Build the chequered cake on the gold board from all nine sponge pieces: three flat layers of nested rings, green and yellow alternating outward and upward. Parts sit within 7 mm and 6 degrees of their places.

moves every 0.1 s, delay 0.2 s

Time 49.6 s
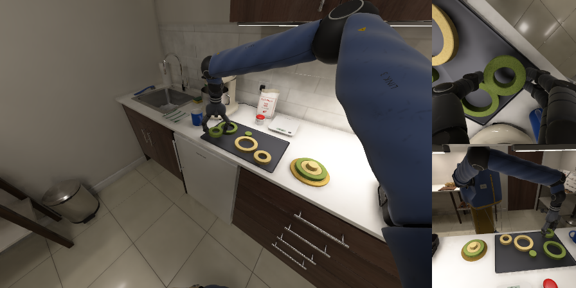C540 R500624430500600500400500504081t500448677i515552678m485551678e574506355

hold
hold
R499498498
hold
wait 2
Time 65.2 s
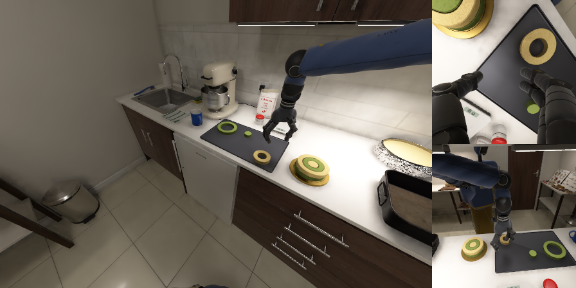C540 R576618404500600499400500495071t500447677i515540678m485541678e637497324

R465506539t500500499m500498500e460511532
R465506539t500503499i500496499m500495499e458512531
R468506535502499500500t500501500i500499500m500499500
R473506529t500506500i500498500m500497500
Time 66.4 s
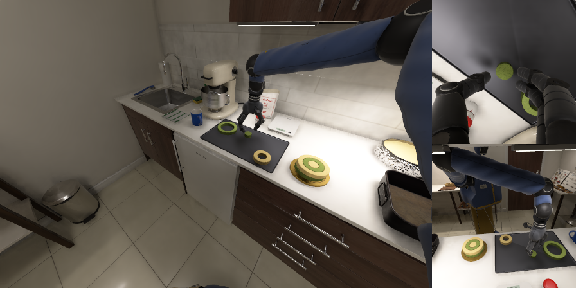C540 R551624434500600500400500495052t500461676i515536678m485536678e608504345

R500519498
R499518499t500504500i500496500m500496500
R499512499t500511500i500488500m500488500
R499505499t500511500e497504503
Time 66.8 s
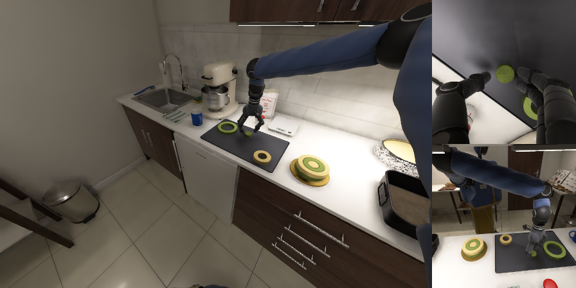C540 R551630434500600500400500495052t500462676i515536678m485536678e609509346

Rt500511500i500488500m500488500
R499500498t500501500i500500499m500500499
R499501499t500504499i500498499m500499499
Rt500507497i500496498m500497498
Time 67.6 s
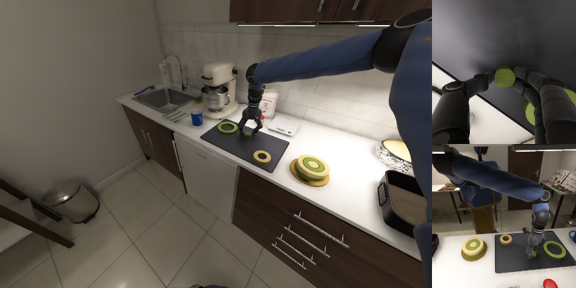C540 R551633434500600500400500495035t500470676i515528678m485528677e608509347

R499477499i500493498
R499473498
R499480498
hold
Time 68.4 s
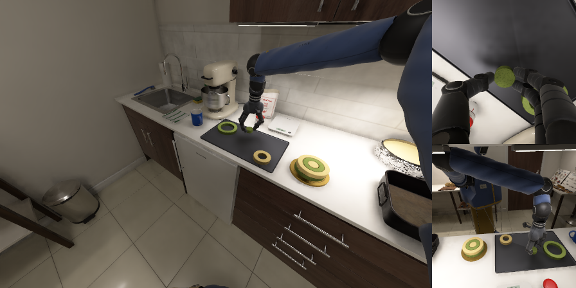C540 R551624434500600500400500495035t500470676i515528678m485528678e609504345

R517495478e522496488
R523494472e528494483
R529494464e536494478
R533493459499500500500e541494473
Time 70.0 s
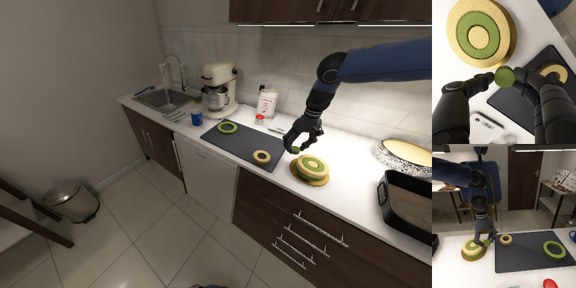C540 R600617375500600501400500494035t500470676i515528678m485528678e667500291

R518500477
R512500485
R505500492
hold
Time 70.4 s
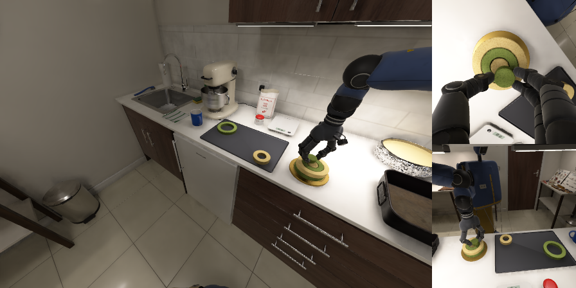C540 R610617364499600500400499495035t500470676i515528678m485528678e674503281

hold
R499498499
hold
R500501498
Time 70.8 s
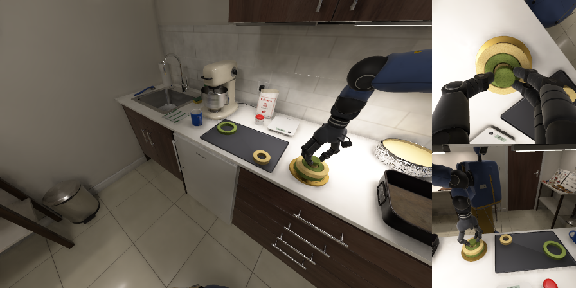C540 R611617363500600499400500495035t500470676i515528678m485528678e675503280

R500504498t500506498i500495498m500496499
R500505499t500502500i500498500m500499500
R499504499t500499500i500501500m500501500
Rt500498500i500502500m500502500
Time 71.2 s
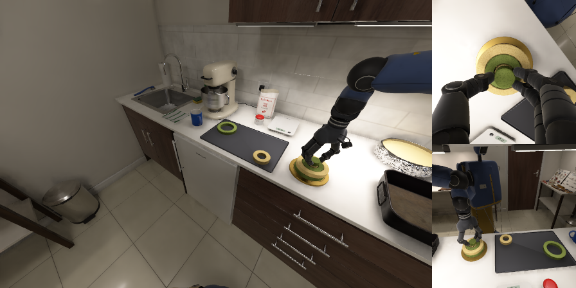C540 R611619363500600499400500495035t500470676i515528678m485528678e675504281

Rt500497500i500503500m500503500
Rt500496500i500504500m500505500
Rt500494500i500507500m500507500
hold
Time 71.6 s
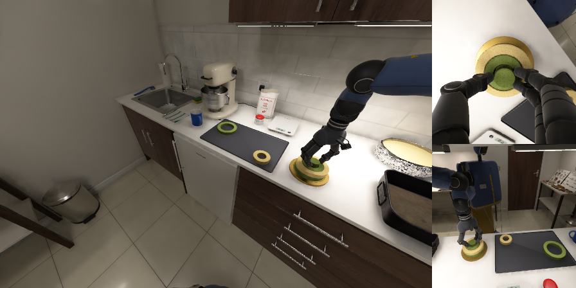C540 R611620362500600499400500495041t500467677i515531678m485530678e675504281

R499498499t500498500i500503500m500503500
R499492499t500498500i500503500m500503500
R498485500t500497500i500503500m500503500
R491478503t500489500i500511500m500511500
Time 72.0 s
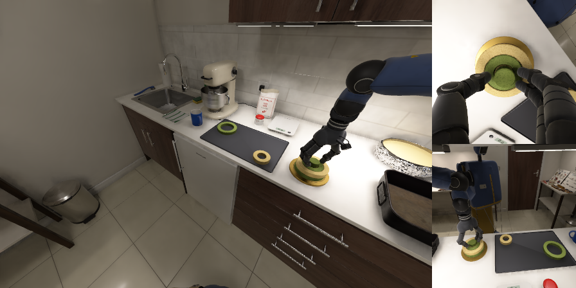C540 R611620362500600499400500495052t500462677i515536678m485536678e675504280

R482477506t500481500i500518500m500518500e489486509
R468482512t500481500i500519500m500520500e481483521
R457489517e475485532
R451497519e473490537
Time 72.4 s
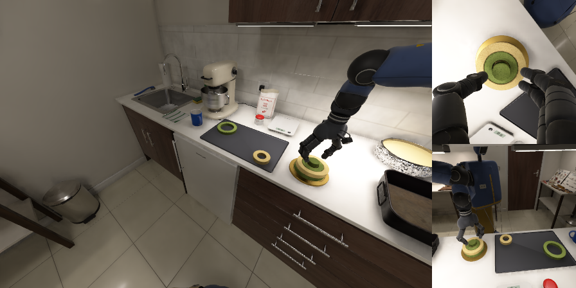C540 R607612365500600500400500495079t500448677i515550679m485550678e670498284

R451502519501500500500e472493538
R451506519e472497538
R452509518i500501500e471500538
R453513518
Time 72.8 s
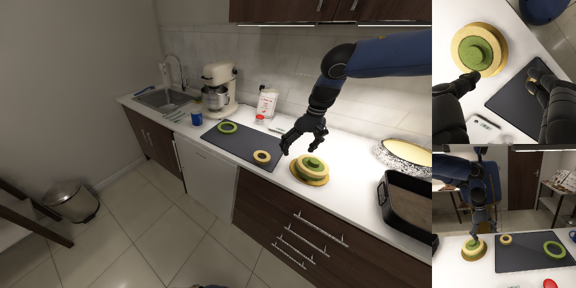C540 R587611372501600500400501495097t500440677i515559678m485559678e658494300

R455516517
R460517515
R468517512e479508526
R478514508e485507518
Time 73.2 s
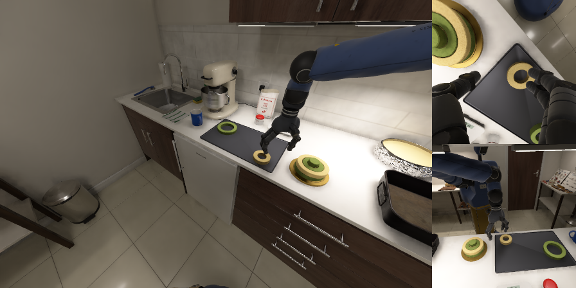C540 R569618380501600500400501495097t500440677i515559678m485560678e645495316

R485510505
R492505501
R497500500
hold
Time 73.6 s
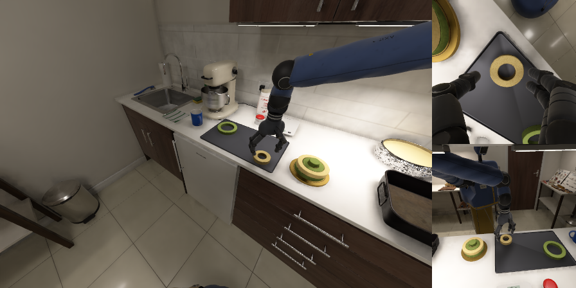C540 R560623384500600500400500495097t500440677i515559678m485560678e640497322

hold
R498507498
R497515498
R498520499
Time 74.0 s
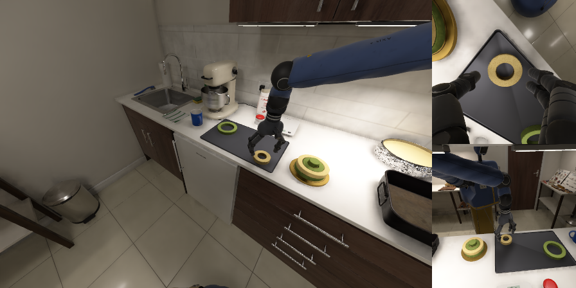C540 R560624384500600500400500495097t500440677i515559678m485560678e640498322

R499518500t500504500i500497500m500496500
R499512499t500512500i500489500m500488500
R499506498i500489500
R498501499i500489500m500488500
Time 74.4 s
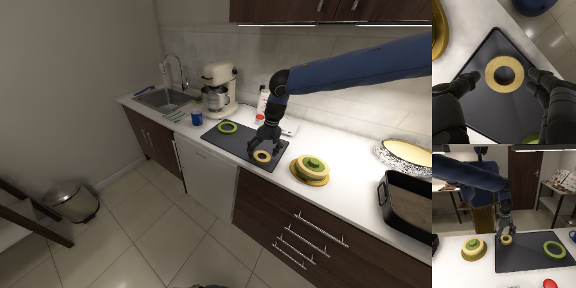C540 R560632383500600500400500495094t500441677i515558678m485558678e640503325

R499500499t500499500i500500499m500499500
R499501499t500503500i500499500m500498500
Rt500508499i500497499m500497499
Ri500495500m500496499
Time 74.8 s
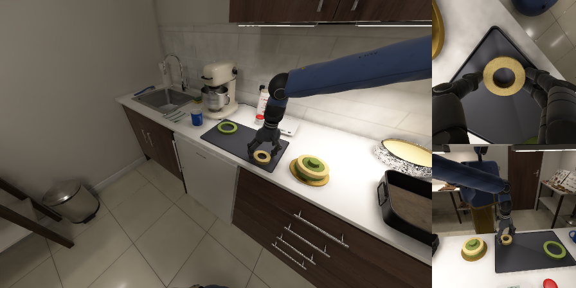C540 R560633384500600500400500495083t500446677i515551678m485551678e640503325

R499497499t500509499i500494499m500494499
R499492499i500493500m500493500
R499487499e498492497
R498484499e498491496
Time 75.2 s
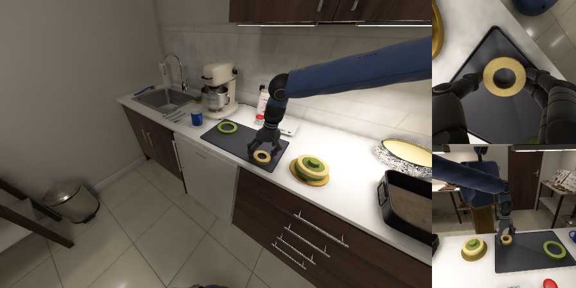C540 R560633383500600500400500495081t500448676i515551678m485551678e641503324

R498484499
R499490499
hold
hold
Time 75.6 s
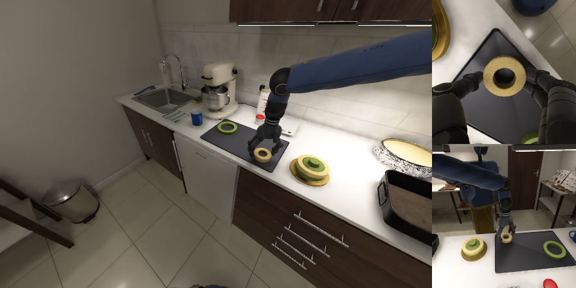C540 R560627383500600500400500495081t500448676i515551678m485551678e640499323

hold
hold
R505494496
R513489494
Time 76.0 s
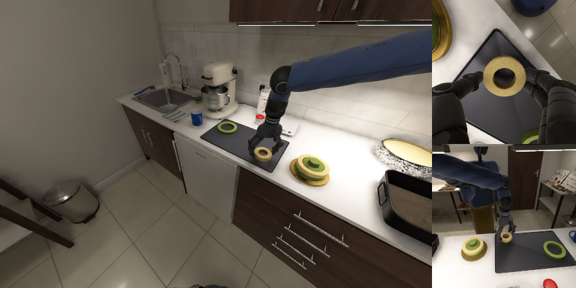C540 R560627383500600500400500495081t500448676i515551678m485551678e640499323

R522484490
R529481487
R537477483e527492467
R543475481e530491461
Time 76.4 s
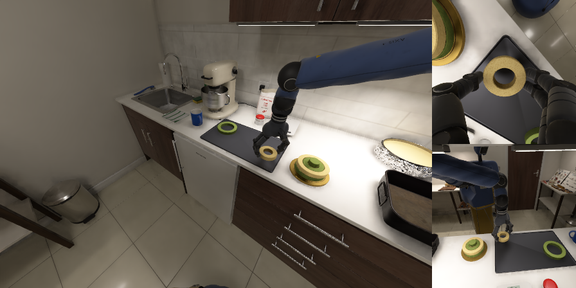C540 R568622380500600500400500495081t500448676i515551678m485551678e648498315

R547476479e531495459
R549480478
R550485479499500499500
R550489479e529508460
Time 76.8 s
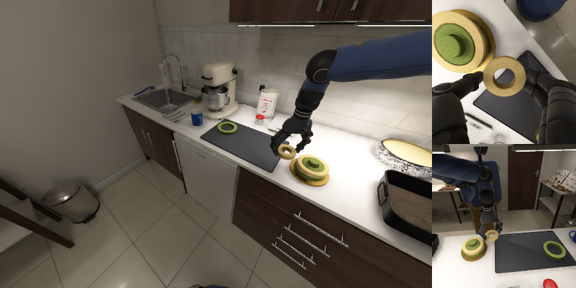C540 R588613372499600501400499495081t500448676i515551678m485551678e661495297

R544495481e525509465
R536500484e520510472
R526503488
R517502492
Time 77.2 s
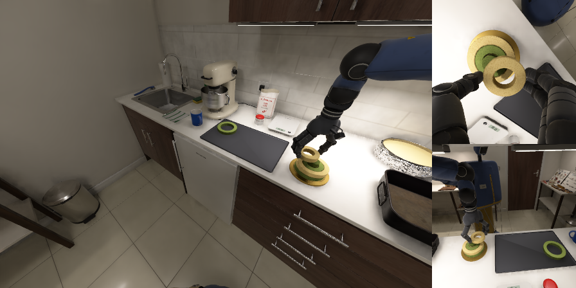C540 R606611365499600500400499495081t500448676i515551678m485551678e672499282

R508501495
hold
hold
hold
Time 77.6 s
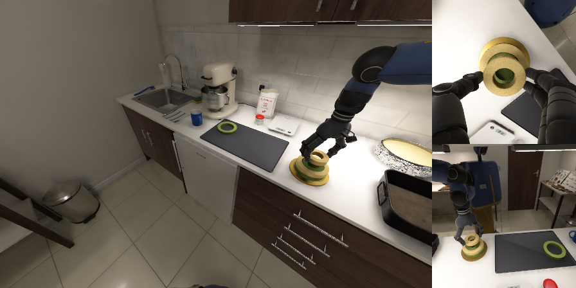C540 R611612363500600500400500495081t500448676i515551678m485551678e674501278

R499502499
R499506499
R499509499
R499509499
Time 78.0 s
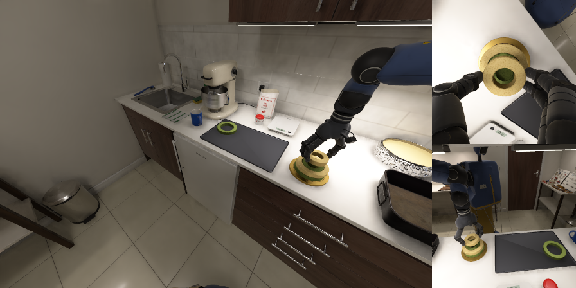C540 R611614363500600500400500495081t500448676i515551678m485551678e674501279

R499509499
R499510499t500507500i500495500m500495500
R499509499t500502500i500498500m500498500
R499506499t500499500i500501500m500501500
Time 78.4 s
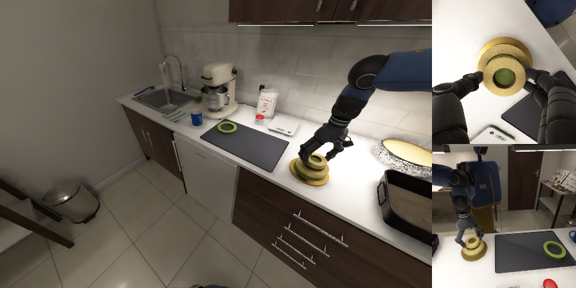C540 R611618363500600500400500495081t500448676i515551678m485551678e675504280

R499502499t500498500i500502500m500502500
R498500499t500497500i500504500m500504500
Rt500496500i500505500m500505500
Rt500493500i500506500m500506500
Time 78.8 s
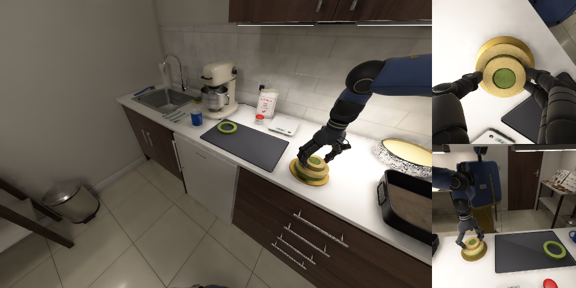C540 R611620363500600500400500495085t500445677i515553678m485553678e675505281

Rt500495500m500505500
R499498499t500498500i500502500m500502500
R499492499t500497500i500503500m500503500e500497498
R499485500t500498500e499493496
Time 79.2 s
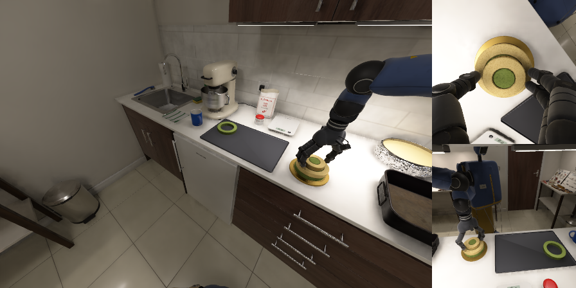C540 R611620363500600500400500495096t500440677i515558678m485559678e675505281

R493478505t500490500i500510500m500510500e495489501
R485477512t500483500i500518500m500518500
R474481523t500484501i500520500m500520500
R465489532t500487500
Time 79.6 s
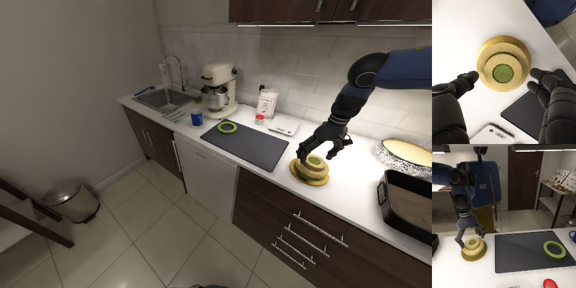C540 R609613365500600500400500495116t500430677i515568679m485568679e672500282

R460495537t500491499e468489543
R459499538t500495499e467491542
R460500537t500499500e467495541
R460501536t500501500e467499540
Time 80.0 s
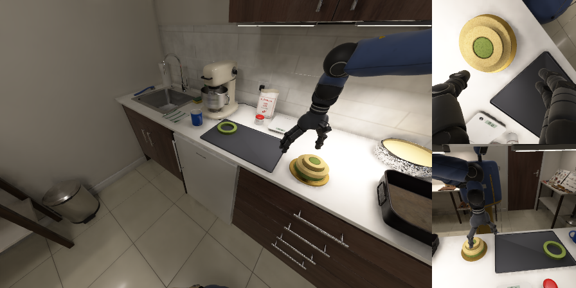C540 R592611381501600499400501495144t500416677i515582678m485582678e659494299

R460503536e467502539
R459503537e465503538
R460504538e464504537
R460505537e464506535
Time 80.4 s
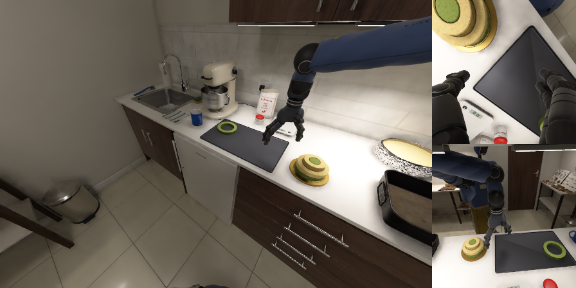C540 R578612395501600499400501495142t500417677i515582678m485582678e644493316

R460505537e463508534
R460505536e461509533
R460505537e459509531
R460506537e458511530
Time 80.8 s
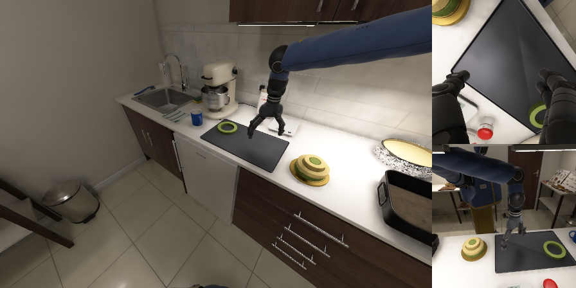C540 R562615411500600499400500495142t500417677i515582678m485582678e627495330

R460505537e457512529
R461506536e455513528
R461506536e453514526
R461507536e451517525
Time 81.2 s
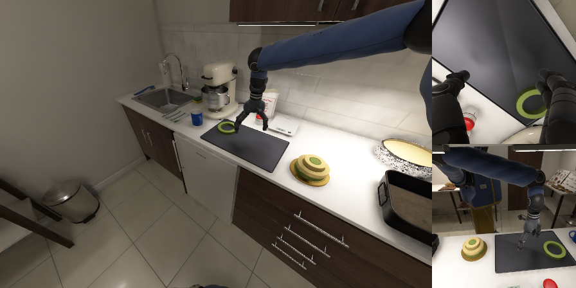C540 R546618427500600499400500495142t500417677i515582678m485582678e608499342

R460506537502499500500e449518524
R460506536e447519522
R465505532e450518518
R471504527
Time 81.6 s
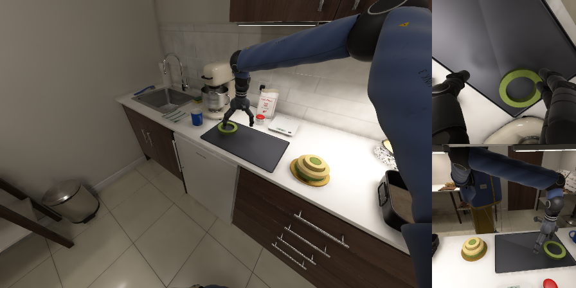C540 R530621442500600499400500494142t500417677i515582678m485582678e587505352

R478502520
R484501514
R491501507
hold
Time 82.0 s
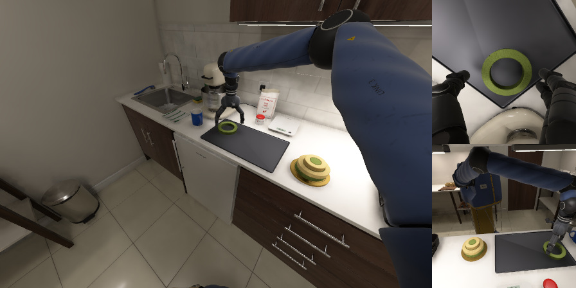C540 R520623451500600499400500494142t500417677i515582678m485582678e572510356

hold
hold
hold
hold
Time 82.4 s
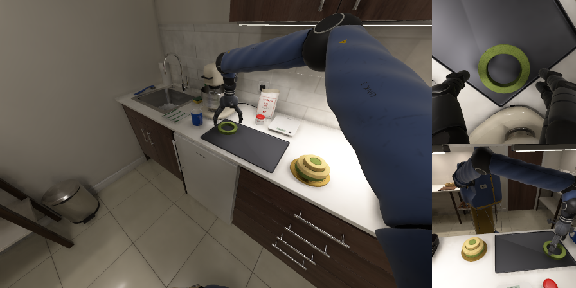C540 R519623452500600500400500494142t500417677i515582678m485582678e571510357

hold
R499499498
hold
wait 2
R499507499
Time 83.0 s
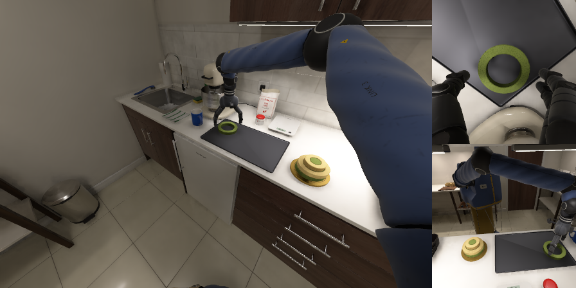C540 R519623452500600500400500494142t500417677i515582678m485582678e571510356

R500516500
R500521500
R500519500t500504500i500497500m500497500
R499513499t500512500i500489500m500489500
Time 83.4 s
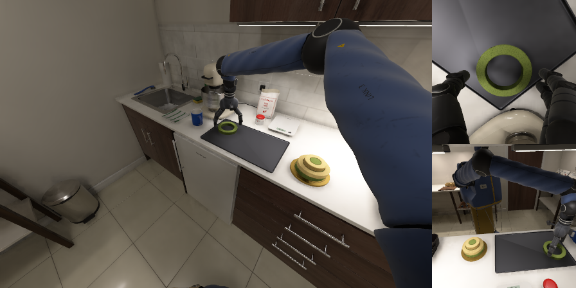C540 R520629453500600500400500494142t500417677i515582678m485582678e572514358

R499505498m500489500
R498501498t500508500i500490500m500490500
Rt500495500i500501500m500501500
R499500499t500499502i500499501m500500501
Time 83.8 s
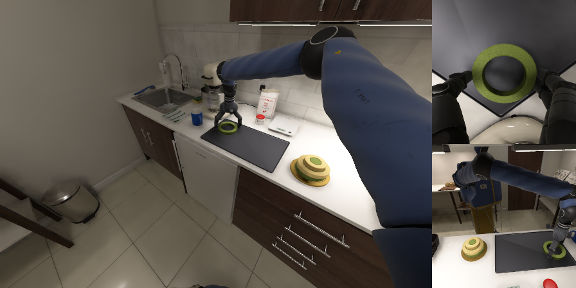C540 R520633452500600500400500494126t500425676i515574678m485573678e572516358

Rt500504502i500497501m500498501
Rt500509502i500492501m500492501
R499497499t500508501
R499493499
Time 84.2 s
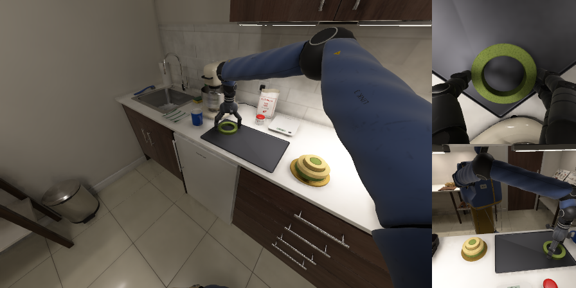C540 R520633452500600500400500494126t500424678i515573679m485572679e572517358

R499487499i500493501
R499484499
R499484499t500508501
R499489499
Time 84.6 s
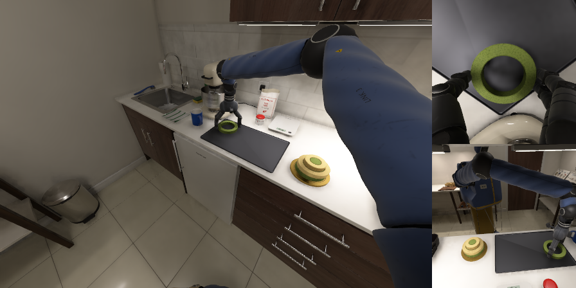C540 R520630452500600500400500494125t500424678i515572679m485571679e572514358

hold
hold
hold
R505498493e505498499
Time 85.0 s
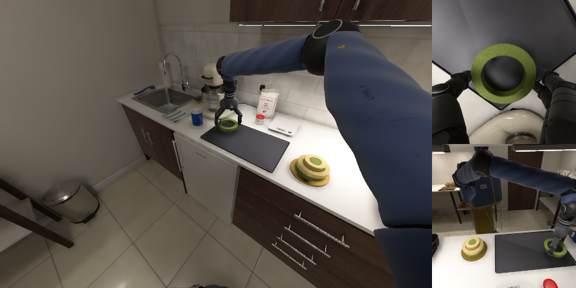C540 R520627453500600500400500494125t500424677i515572679m485571679e572513357

R511496486
R520494479
R525493474
R532491468
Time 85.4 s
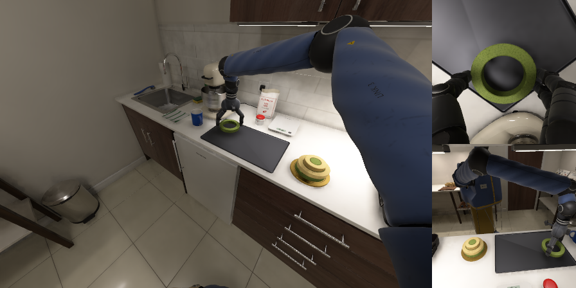C540 R524627448500600500400500494125t500424677i515572679m485571679e580510355

R536489463e549486482
R539488460e550486479
R539487459e549487477
R540488459e548490476
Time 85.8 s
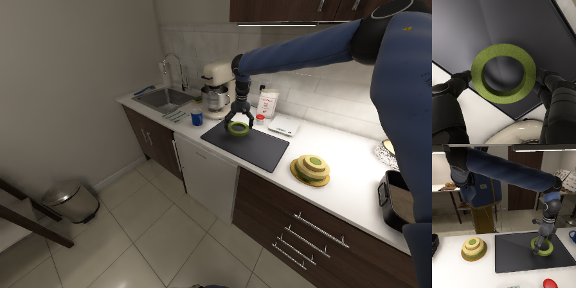C540 R538623434500600501400500494125t500424677i515572679m485571679e601503347

R540488460e546490474
R539488460e544492473
R539487460e543493471
R539487460e542494470
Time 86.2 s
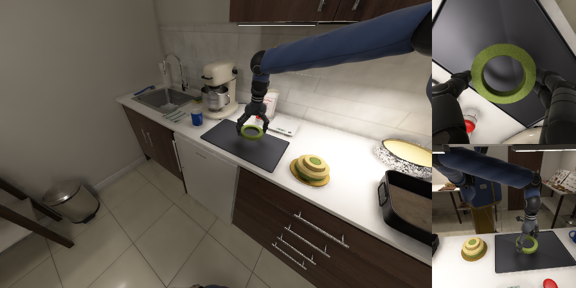C540 R555619417500600501400500494125t500424677i515572679m485571679e621498335

R539488460e541495468
R540489460e539496467
R540491460e538498465
R540491460498500500500e537499464
